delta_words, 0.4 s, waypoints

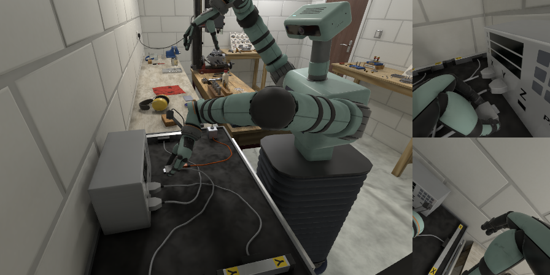R -13 103 752, 0 100 0, -100 0 -9, 81, tips 13 -10 103, 18 89 104, 3 89 105. L -108 413 501, -57 81 -16, -26 0 97, 16, tips 15 -19 105, 12 -56 106, 6 -38 53. Base. Camera 468, 0 51 86, 100 -1 0

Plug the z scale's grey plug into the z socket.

R right 0 tipaway 0 L left 25 down 6 near 3 tipaway 0 close 15t502461482i508538479m500500500
